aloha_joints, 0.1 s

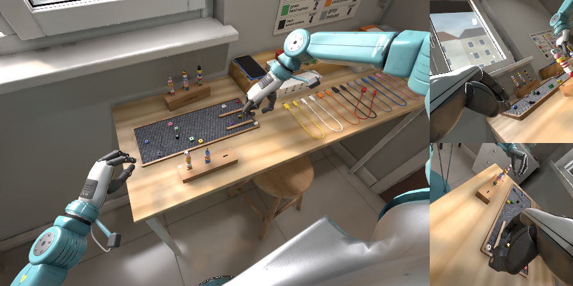R joints 90 65 -98 77 124 -60 -79, 506 -384 51, -1 -7 -100, 22 97 -7, 11, tips 17 29 106, 18 65 108, 6 44 74. L joints 22 28 -43 101 -41 1 81, 519 21 55, 50 -64 -59, -54 30 -79, 2, tips 15 -38 124, 21 -55 125, 4 -56 125. Torso joints 230. Base. Camera 165 -36 525, 52 -29 -80, -49 -87 0
[0.385, 0.493, -0.742, 1.765, -0.720, 0.025, 1.407, 0.03, 0.015, -0.038, 0.124, 0.021, -0.055, 0.125, 0.004, -0.056, 0.125, 1.573, 1.143, -1.717, 1.349, 2.160, -1.054, -1.387, 0.11, 0.017, 0.029, 0.106, 0.018, 0.065, 0.108, 0.006, 0.044, 0.074, 0.230, 0.000, 0.000, 0.000]

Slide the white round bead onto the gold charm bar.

[0.385, 0.493, -0.742, 1.765, -0.720, 0.025, 1.407, 0.02, 0.015, -0.038, 0.124, 0.021, -0.056, 0.125, 0.004, -0.056, 0.125, 1.566, 1.137, -1.715, 1.339, 2.162, -1.053, -1.394, 0.11, 0.017, 0.029, 0.106, 0.018, 0.065, 0.107, 0.006, 0.044, 0.074, 0.230, 0.000, 0.000, 0.000]
